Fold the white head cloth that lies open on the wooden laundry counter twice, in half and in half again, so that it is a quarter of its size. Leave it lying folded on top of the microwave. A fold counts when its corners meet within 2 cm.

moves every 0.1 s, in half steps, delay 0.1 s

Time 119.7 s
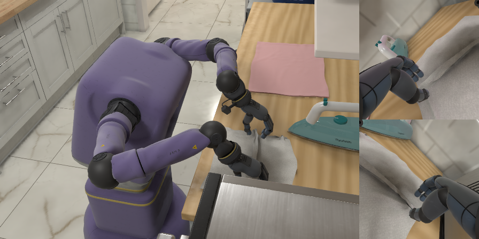C537 R532700433499600500597500475033t517516606i526565607m507565607e436669422 L545698488500600500403500524033t517484606i526435607m507435607e519664570

R498488503 L498490503
R499490502 L499490502
R499492502 L499492502
hold
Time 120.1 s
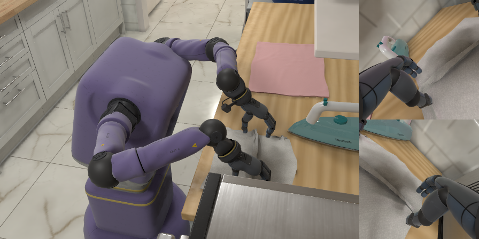C537 R532698433500600500597500476059t517503606i526577607m507577607e436669423 L545697488500600500403500524058t517496606i526423607m507423607e519664570

hold
hold
R499500502t500512500i500488500m500488500 L498500503t500488500i500512500m500512500
R499502502t500508500i500495500m500497500 L499502502t500491500i500505500m500503500
R498508503t500504500m500497500 L501508503t500496500m500503500
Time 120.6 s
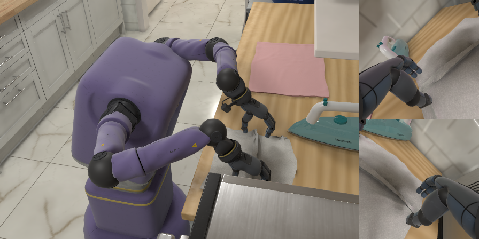C537 R532698433500600500597500476046t517509606i526571607m507571607e437669423 L545697488500600500403500524045t517490606i526429607m507429607e519664570

R498512503t500503500i500495500m500495500 L499512502t500496500i500505500m500505500
R499516502t500503500i500495500m500495500 L499518502i500505500m500505500
R498518503i500495500m500495500 L499520502i500505500m500505500
R498518503t500501500i500499500m500499500 L498518503t500492499i500506499m500503499
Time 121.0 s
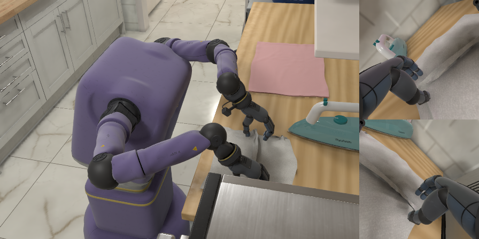C537 R532703433500600500597500476040t517512606i526567607m507567607e436670422 L545701488500600500403500524039t517487606i526433607m507433607e520666570

R499514502t501512499i500491498m500495499 L498514503t501482497i500513497m500507499
R499506502t500502500i500499500m500499500 Lt500497500i500504500m500502500
Rt500508499i500494499m500497499 Lt500505501i500498501m500498501
Rt500496500i500502500m500502500 Li500495501m500495501
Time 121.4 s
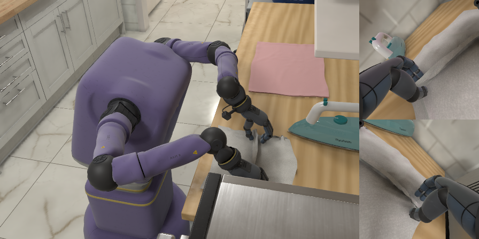C537 R532705433500600500597500476031t517518605i526564606m507564606e436671422 L545704488500600500403500524026t517480605i526437606m507437606e520667570

Rt500497500i500502500m500502500
hold
R498498503 L498500503
R498502503 L498502503
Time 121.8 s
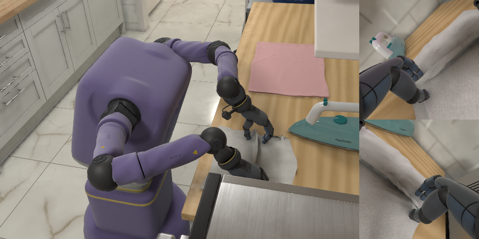C537 R532705433500600500597500476035t517515605i526566606m507566606e436671422 L545704488500600500403500524035t517485606i526434607m507434607e520667570

R499504502 L498504503
R499504502
R499506502 L499504502t499501500
Rt500496500i500503500m500504500 Lt499504500i500497500m500497500
Rt500495500 L499504502t499505500
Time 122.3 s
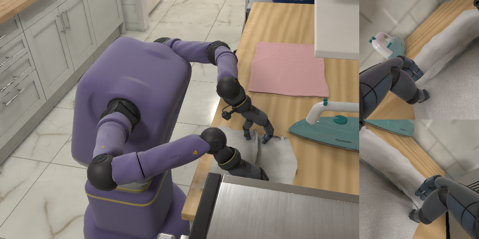C537 R532705433500600500597500476036t517515605i526566606m507566606e436671422 L545704488500600500403500524035t517485606i526434607m507434607e521668570

R499504502t500495500i500503500m500504500 L501504503i500497500m500497500
Rt500495500m500503500 Lt499505500
Rt500492500i500504500m500506500 Lt499508500i500496500m500496500
Rt500492500i500504500m500507500 Lt499509499i500495500
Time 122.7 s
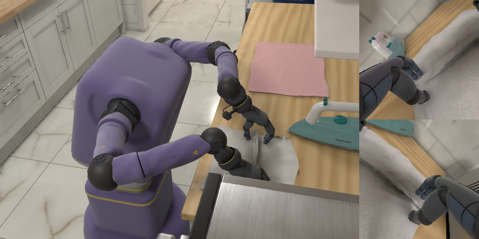C537 R532705433500600500597500476042t517511605i526569606m507569606e436671422 L546704488500600500403500524041t517488606i526431607m507431607e520668570

Rt500492500i500504500 L499502502t499509499
Li500497500
Rt501493500i500505500m500507500 Lt500505500i500494500m500496500
R499502502i500504501 L498502503t501501501i500493500m500495500
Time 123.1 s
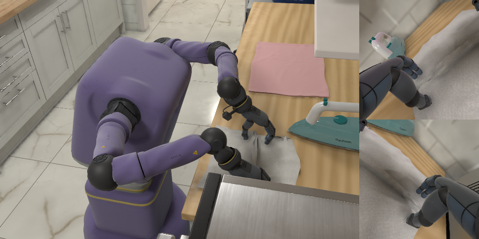C537 R532705433500600500597500476056t516503605i526575606m507575606e436671422 L546704488500600500403500524054t516497605i526427606m507427606e520668570

Rt501493500i500507500m500509500 L501504503t501502501i500490500m500492500
Ri500505500m500508500 Li500491500m500495500
R499502502t500499500i500504500 Li500493499m500498500
R499504502t500502501i500500501m500502501 L499502502i500498500m500501500
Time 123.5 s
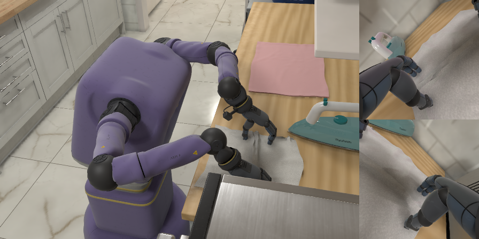C537 R532705433500600500597500476070t517497605i526583606m507583606e436671422 L546704488500600500403500524065t517499606i526418606m507418606e520668570

Rt500509501i500493500m500496500 Lt500499500i500501500m500501500
Rt500518501i500487500m500492500 L498504503t500494500i500504500m500503500
Rt501527500i500481499m500489500 Lt501489500i500508500m500504500
R499504502t501527498i500482498m500491500 Lt501486500i500509500m500505500
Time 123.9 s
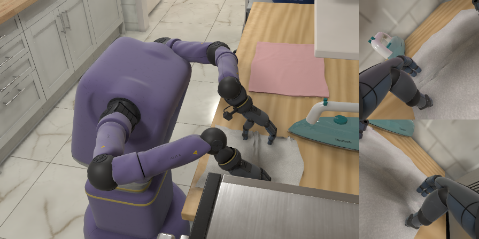C537 R532705433500600500597500476051t517507606i526574606m507574606e436671422 L546704488500600500403500524060t517497606i526421606m507421606e520668570

Rt501518498i500488499m500495500 Lt500489500
R500504500t500504499i500497499m500503500 Lt500495500i500502500m500499500
Rt500486501i500509501m500511501 L502504501t500504500i500496500m500495500
Rt499477501i500515501m500515501 Lt500510500i500493500m500493500
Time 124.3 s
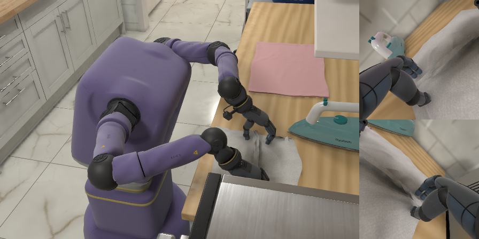C537 R532705433500600500597500476033t517521605i526569606m507569606e436671422 L546704488499600500403499524052t517493606i526424606m507424606e520668570

R499502502t499475500i500513500m500514500 Lt500510500i500493500
Rt500478499m500508500 L496502502t500510500m500496500
R498500503t500485498 Lt501507499
R498496503t500491498 L498498503
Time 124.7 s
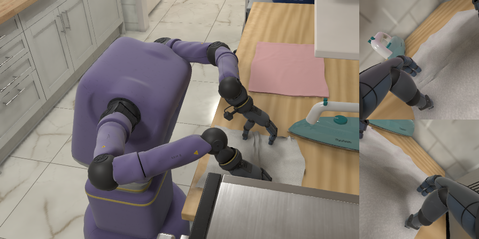C537 R532705433500600500597500476070t517497606i526582606m507582606e436671422 L547704487500600500403500524068t516502606i526418606m507418606e520668570

Rt500496499i500505500m500505500 L498496503t501506499i500496500m500497500
Rt500502501i500504500m500505500 L498498503t500504500i500495500
R499498502m500505500 L498500503t500501500i500496500
R499502502t500504501m500502500 L501502503t500497501i500499500m500499500
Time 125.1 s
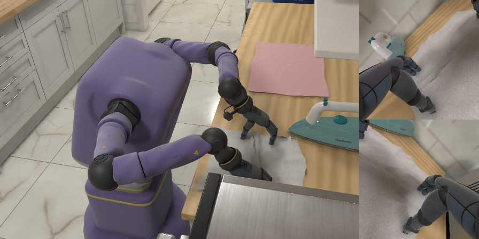C537 R532705433500600500597500476078t516492605i526586606m507586606e436671422 L547704487500600500403500524078t517508605i526415607m507415607e520668570

R499504502t500499500i500503500m500503500 L501504503t499500500i500496500m500497500
R499506502m500503500 Lt500501500
Ri500503500m500503500 Li500495500m500497500
Rt501499500m500502500 L499504502
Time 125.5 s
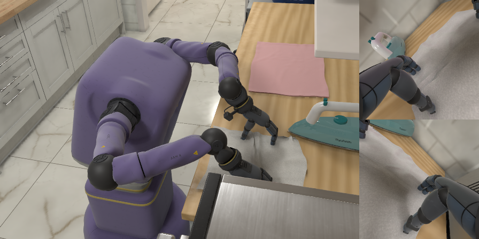C537 R533706433500600500597500476081t516492605i526589606m507589606e436671422 L547704487500600500403500524081t517508605i526412607m507412607e520668570

Rt501497499i500505500m500505500 Lt500503499i500494500m500496500
R499504502t501496499i500505500m500506500 L499504502t500504499i500494500m500496500
Ri500505500
Rt501496499
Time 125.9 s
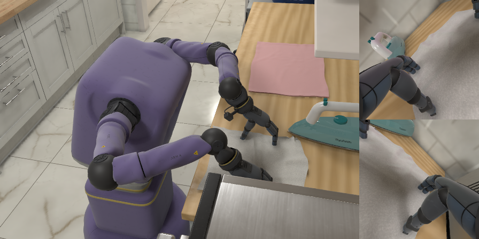C537 R533706433500600500597500476083t517489604i526593607m507593607e436671422 L547705487500600500403500524082t517512604i526406607m507406607e520668570

Rt501497499
hold
Lm500501500
Rt500501500i500499500 Li500499500
Rt499502501m500499500 Lm500502500
Ri500498500 Li500500499
Lt500499500
Ri500498500m500498500 L499500502m500502500
R498490503t500502501i500498500 L498490503i500501500m500503500
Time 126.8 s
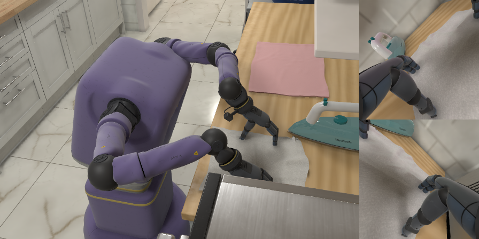C537 R533706433500600500597500476083t517488604i526594606m507594606e436671422 L547705487501600500403501524082t517513604i526407606m507407606e520668570

R498478503t500511502i500492500m500492500 L498478503t500489502i500507500m500508500
R498476503500498500500t500511501i500487500m500487500 L496476507500498500500t500488502i500513500m500514500
R498482503t500510502i500492501m500492501 L492482509499498502500i500512500
R500492504500498500500t500512503i500492501m500496501 L491492511499498502500t500494500i500506500m500506500
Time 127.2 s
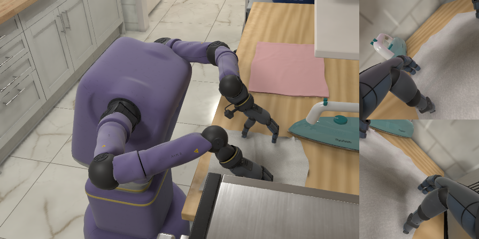C537 R533703433500600500597500476073t517496605i526584606m507584606e437670422 L547701488500600500403500524071t517503605i526416606m507416606e520667570

Rt500500501i500496500m500496500 L494498510t500493501i500504501m500502501
R498508503500498500500t500497499 L496510507t500499500i500501500m500501500
R498518503 L497518505i500501500m500501500
R499514502t500498499 L498514503
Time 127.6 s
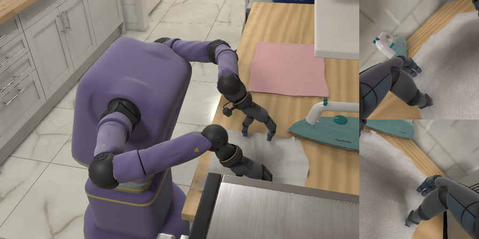C537 R533704433500600500597500478064t517500607i526579607m507579607e436670422 L546703489500600500403500523061t517497606i526421606m507421606e521667571

Rt500502499
Rt500502500i500497500m500498500
Rt500514501i500488499m500493500
Rt501523500i500482498m500489500
